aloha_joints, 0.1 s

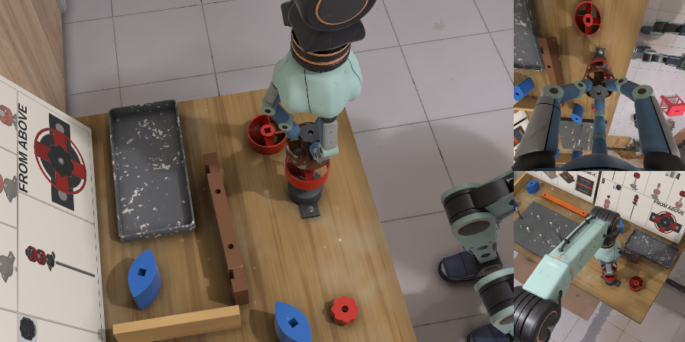R joints -4 21 81 -1 68 -150, 522 31 1004, 0 0 -100, -90 44 0, 24, tips 0 -20 146, 17 9 146, -17 10 146. Torso joints 205. Base. Camera 681 464 1684, -10 -50 -86, -97 22 -1
[-0.062, 0.364, 1.413, -0.015, 1.186, -2.620, 0.17, 0.000, -0.020, 0.146, 0.017, 0.009, 0.146, -0.017, 0.010, 0.146, 0.205, 0.000, 0.000, 0.000]

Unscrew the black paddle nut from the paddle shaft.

[-0.061, 0.365, 1.411, -0.014, 1.188, -2.620, 0.17, 0.000, -0.022, 0.147, 0.018, 0.010, 0.146, -0.018, 0.011, 0.146, 0.205, 0.000, 0.000, 0.000]
